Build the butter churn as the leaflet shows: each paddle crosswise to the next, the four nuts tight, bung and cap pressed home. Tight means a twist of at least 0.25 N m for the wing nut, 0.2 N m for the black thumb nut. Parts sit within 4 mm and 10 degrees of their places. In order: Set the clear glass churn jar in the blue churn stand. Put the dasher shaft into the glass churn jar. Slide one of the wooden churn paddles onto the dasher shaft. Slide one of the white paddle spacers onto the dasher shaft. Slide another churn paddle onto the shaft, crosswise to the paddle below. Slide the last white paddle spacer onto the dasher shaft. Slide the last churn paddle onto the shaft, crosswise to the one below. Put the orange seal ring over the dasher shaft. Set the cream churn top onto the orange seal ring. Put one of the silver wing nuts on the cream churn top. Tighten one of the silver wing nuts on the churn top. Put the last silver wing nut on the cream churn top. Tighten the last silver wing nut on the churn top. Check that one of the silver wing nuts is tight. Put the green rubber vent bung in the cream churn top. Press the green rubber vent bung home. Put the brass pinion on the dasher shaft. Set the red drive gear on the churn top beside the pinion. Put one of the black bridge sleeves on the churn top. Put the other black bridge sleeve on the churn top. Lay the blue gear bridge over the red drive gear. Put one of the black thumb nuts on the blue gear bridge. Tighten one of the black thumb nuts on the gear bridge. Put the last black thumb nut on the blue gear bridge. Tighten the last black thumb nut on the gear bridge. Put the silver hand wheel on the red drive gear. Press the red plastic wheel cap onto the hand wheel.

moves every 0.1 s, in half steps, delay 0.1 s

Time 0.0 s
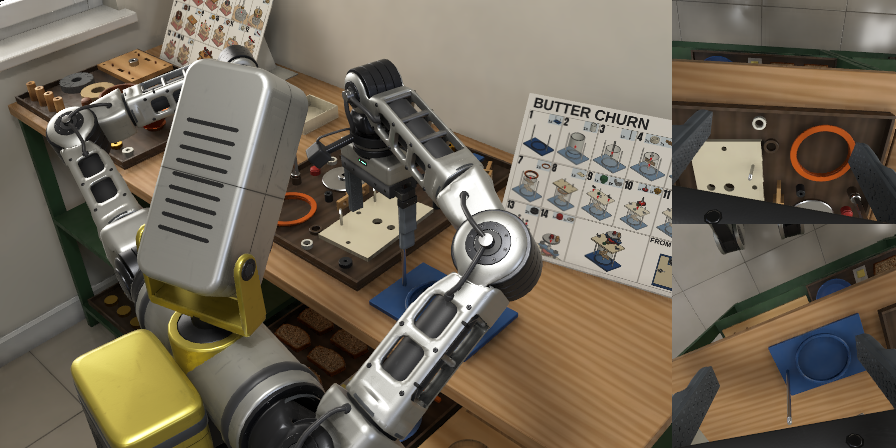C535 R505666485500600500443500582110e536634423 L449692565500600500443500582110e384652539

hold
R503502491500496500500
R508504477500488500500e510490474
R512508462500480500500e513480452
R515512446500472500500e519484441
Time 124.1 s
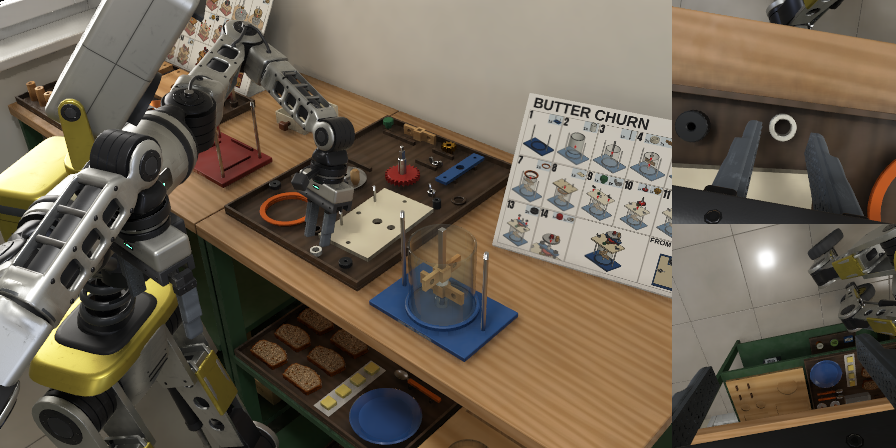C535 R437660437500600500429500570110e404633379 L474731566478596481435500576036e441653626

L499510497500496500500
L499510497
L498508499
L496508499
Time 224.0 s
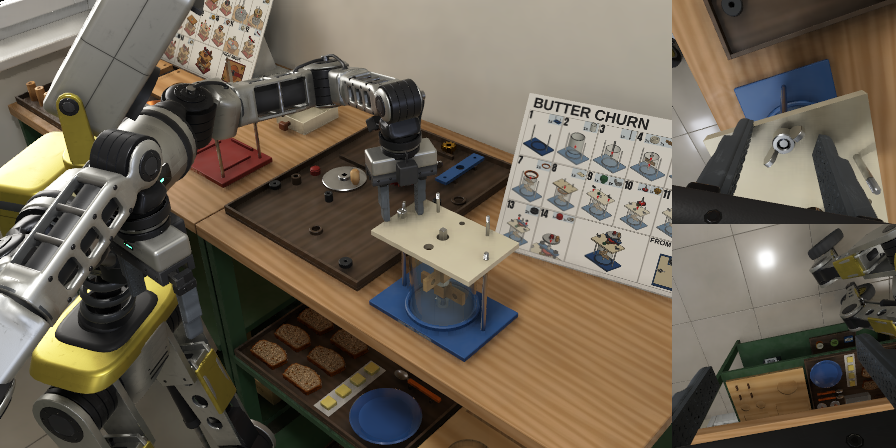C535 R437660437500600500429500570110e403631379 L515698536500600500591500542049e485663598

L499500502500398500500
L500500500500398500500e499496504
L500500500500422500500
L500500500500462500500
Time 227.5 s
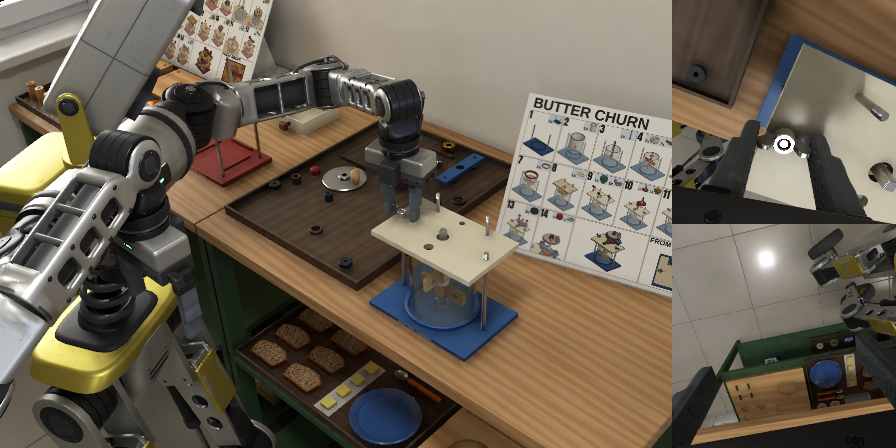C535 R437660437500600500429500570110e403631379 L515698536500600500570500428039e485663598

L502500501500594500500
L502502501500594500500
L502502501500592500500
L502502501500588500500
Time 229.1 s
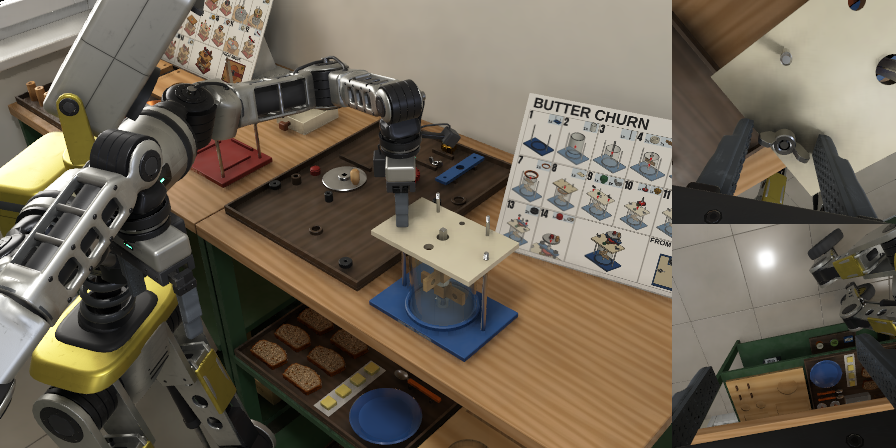C535 R437660437500600500429500570110e403632379 L515698536500600500512500401049e485662598

L499498502500398500500
L500498500500398500500
L500500500500398500500
L500502500500398500500e500496500
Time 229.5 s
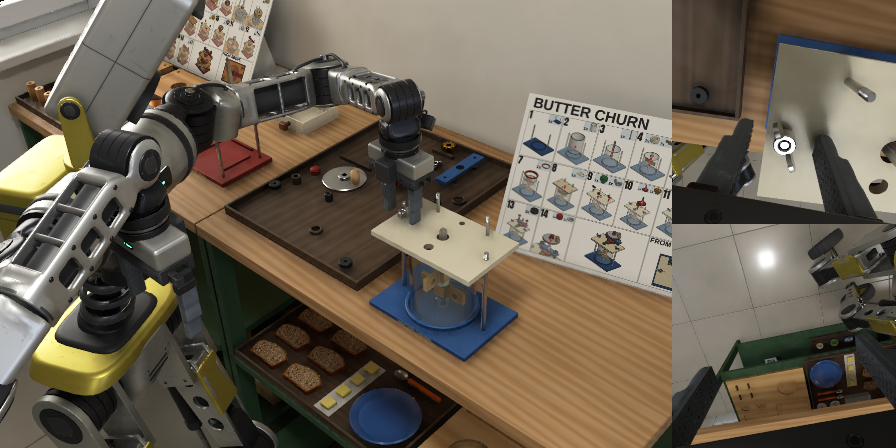C535 R437660437500600500429500570110e403632379 L515698536500600500578500438049e485663599

L500502500500398500500
L500498500500398500500
L500498500500398500500
L500500500500398500500
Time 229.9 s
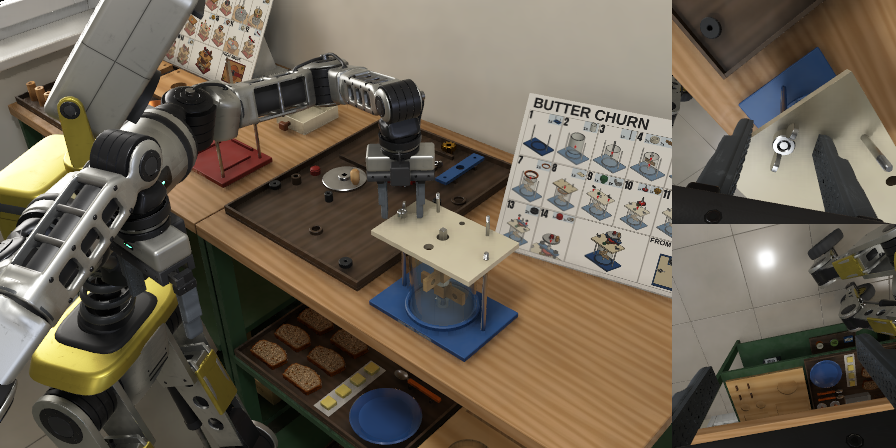C535 R437660437500600500429500570110e403632379 L515698536500600500599500512049e485662599

L500502500500398500500
L500500500500398500500
L500500500500398500500e500496500
L501500498500398500500
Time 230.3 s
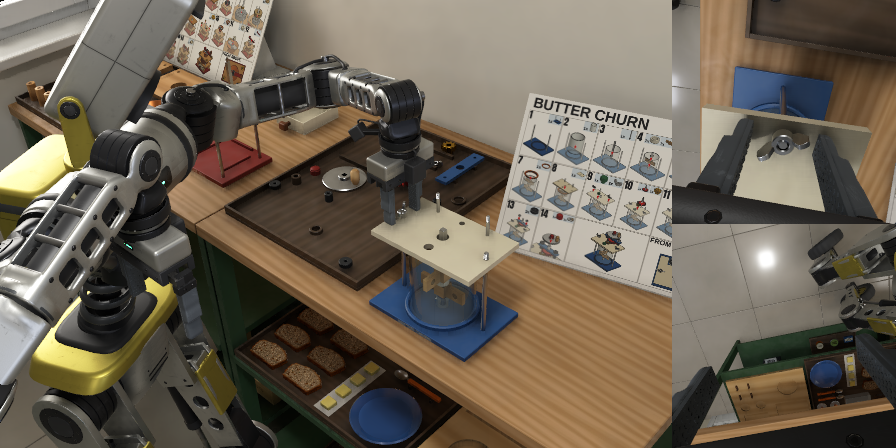C535 R437660437500600500429500570110e403632379 L515698536500600500562500578049e485663598

L501500498500416500500
L500500500500458500500
hold
hold
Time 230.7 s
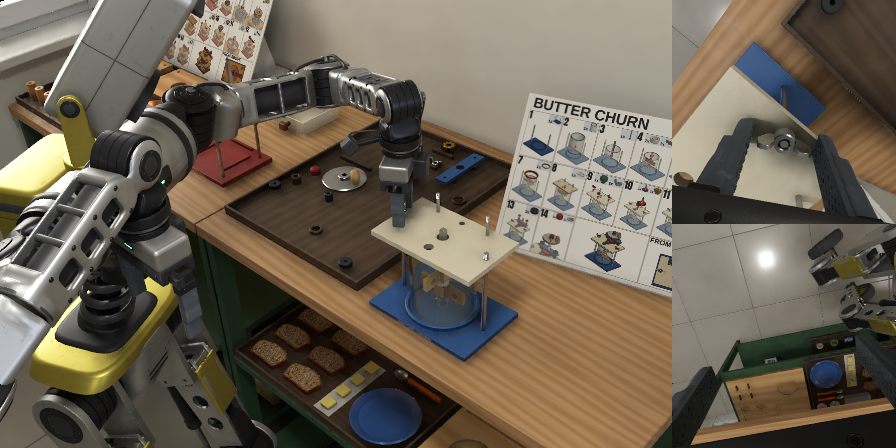C535 R437660437500600500429500570110e403632379 L515698536500600500528499596049e485663598

hold
L501500498500500500497
L501498498
L500498500500500500497
L500500500500508500500
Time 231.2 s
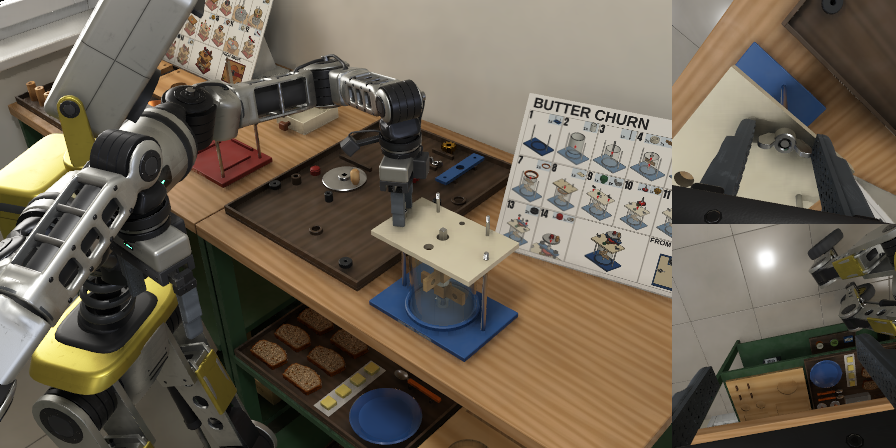C535 R437660437500600500429500570110e403632379 L516698536500600500528500596043e485663598

L500500500500544500497
L500500500500582500500
L500500500500598500497
L498500499500602500500
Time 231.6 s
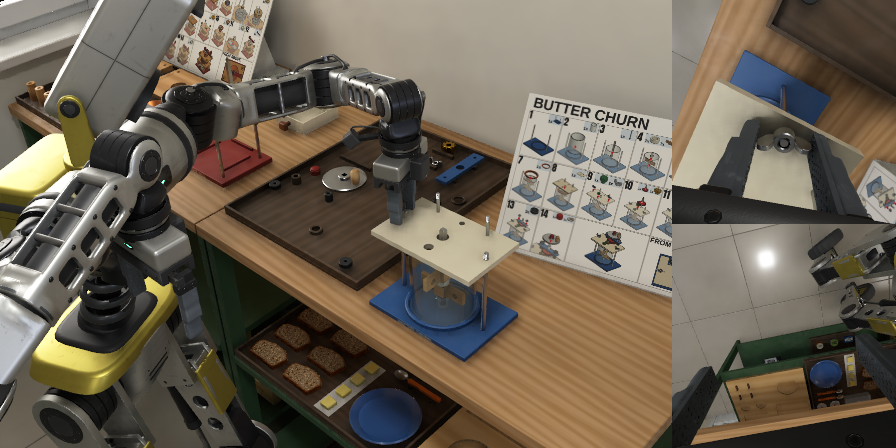C535 R437660437500600500429500570110e403632379 L516698536500600500565500576040e485663598

L500500500500602500497
L500500500499602502500e499492502
L500500500500602500500
L500500500500602500500
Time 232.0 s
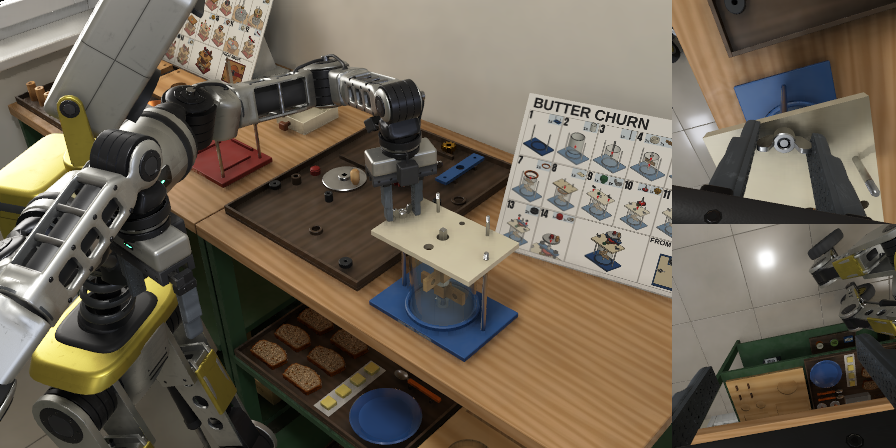C535 R437660437500600500429500570110e403631379 L515698536500600500600500508039e485662599

L500500500500602500500
L500500500500604500497
L500500500500604500500
L500500500500602500500
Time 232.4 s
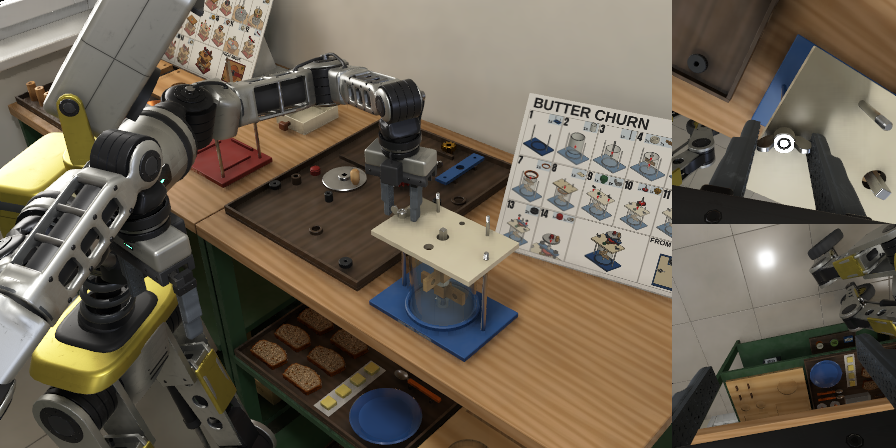C535 R437660437500600500429500570110e403632379 L515698536500600500576500435039e485662598

L500498500500602500500
L502498501500602500500
L502498501500602500500e503492499
L502498501501594498500
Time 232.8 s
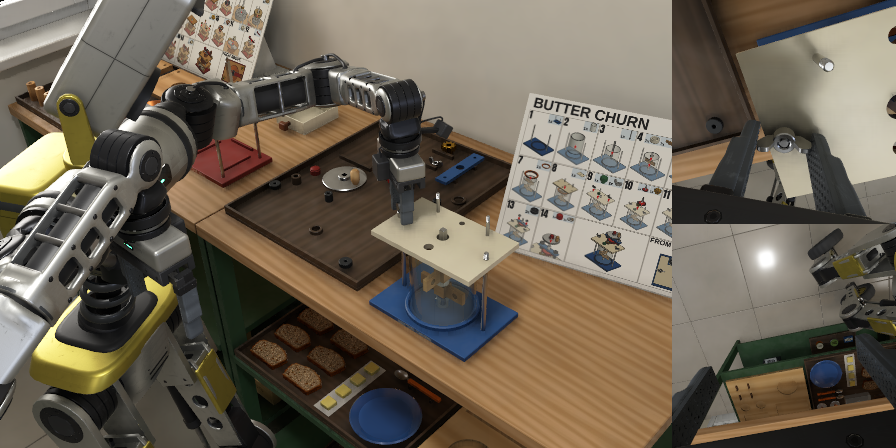C535 R437660437500600500429500570110e403632379 L515698536499600500507500400039e485662598

L503498499501558498500
L503498499500520500500
hold
hold
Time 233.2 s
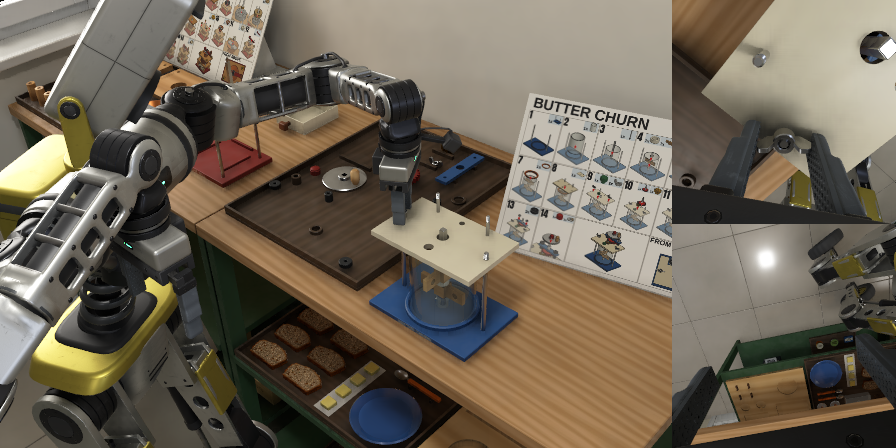C535 R437660437500600500429500570110e403632379 L515698536500600501472500404039e485662598

L500498500498500499510
hold
L500500500
hold
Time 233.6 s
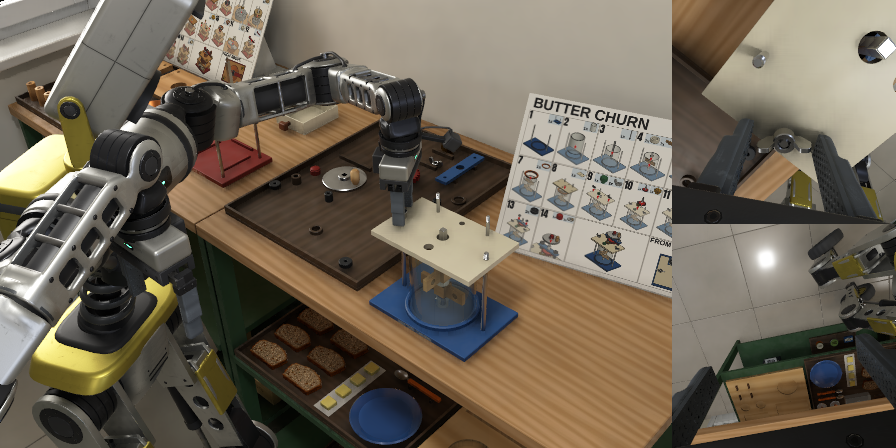C535 R437660437500600500429500570110e403632379 L516697536500600500471500404049e485661599

L500502500502492501500
L500500500500456500500
L500500500500418500500
L500500500500400500500
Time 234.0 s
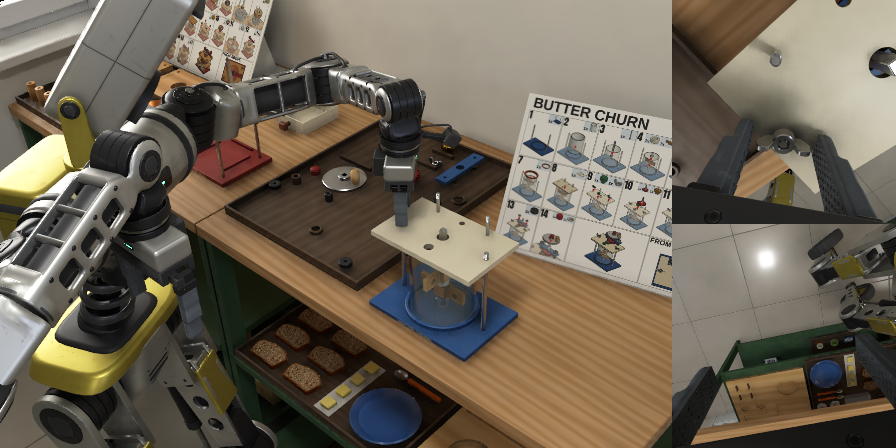C535 R437660437500600500429500570110e403632379 L516697536500600500504500400049e485662599

L500500500500398500500
L498500499500398500500
L498500499500398500500e500496500
L500502500500398500500
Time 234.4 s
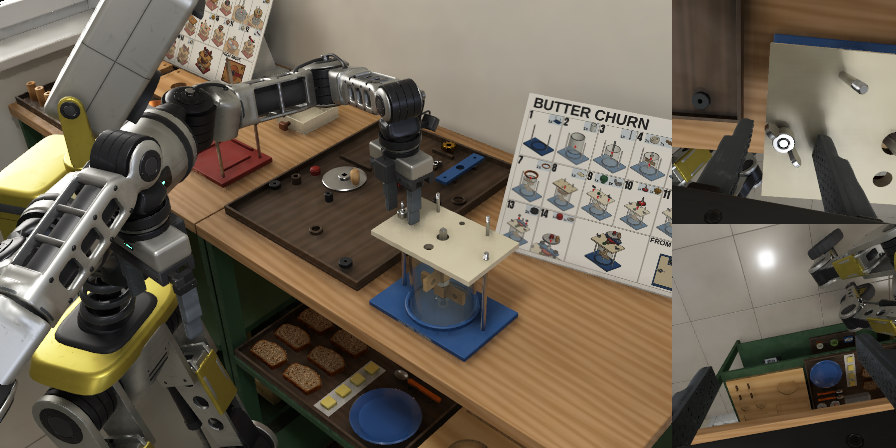C535 R437660437500600500429500570110e403632379 L515697536500600500574500432049e485662598

L502502501500398500500
L500500500500398500500
L500498500500398500500
L500500500500398500500
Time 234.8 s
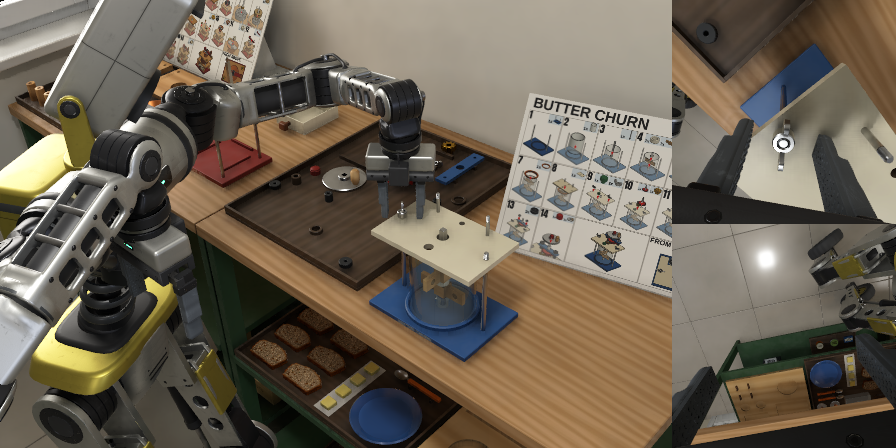C535 R437660437500600500429500570110e403632379 L515698536500600500600500504049e485662598

L500500500500398500500
L502500501500398500500e500496500
L502500501500398500500
L502500501500398500500
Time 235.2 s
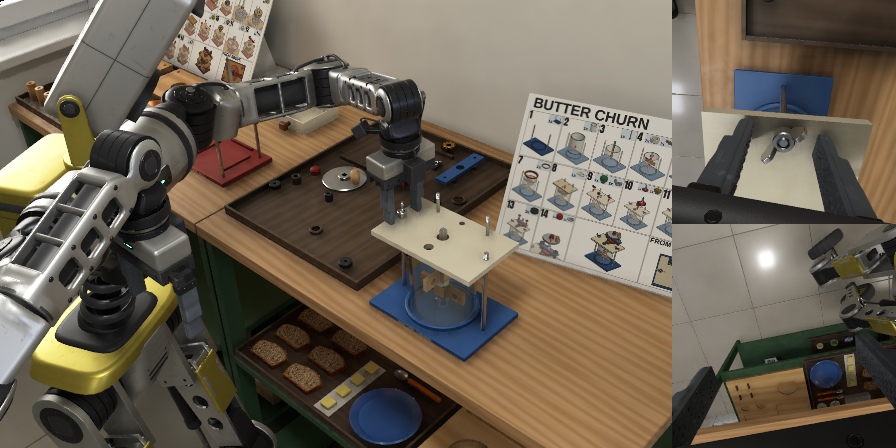C535 R437660437500600500429500570110e403632379 L516698536500600500568500573049e485662598

L500500500500404500500
L500500500500442500500
L498500499500480500500
hold
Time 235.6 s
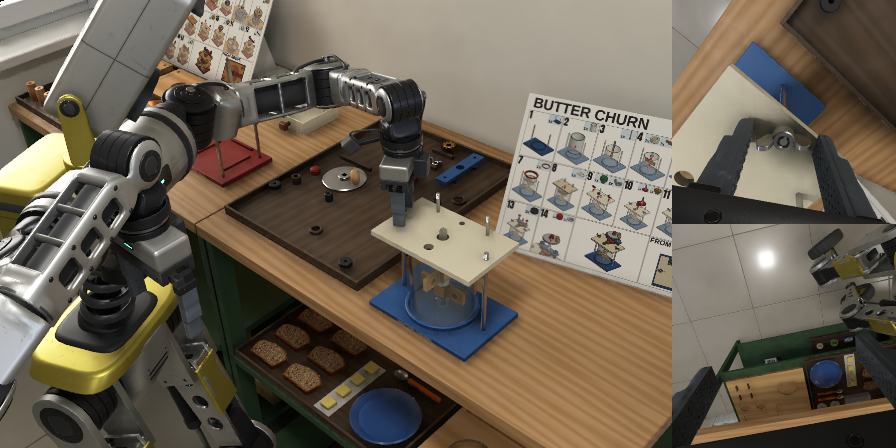C535 R437660437500600500429500570110e403632379 L516698536500600500528500596049e485663598

hold
L500500500500502500497
hold
hold
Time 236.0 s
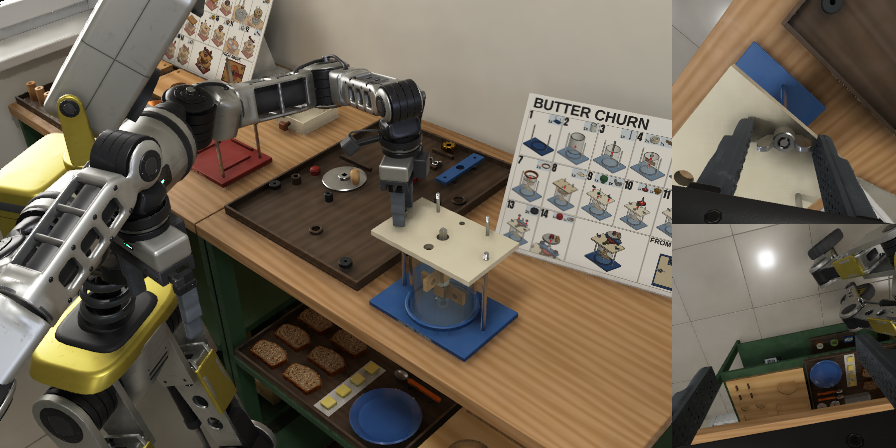C535 R437660437500600500429500570110e403632379 L516698536500600500528500596046e485663598

L500500500500500500497
hold
L500500500500500500497
hold
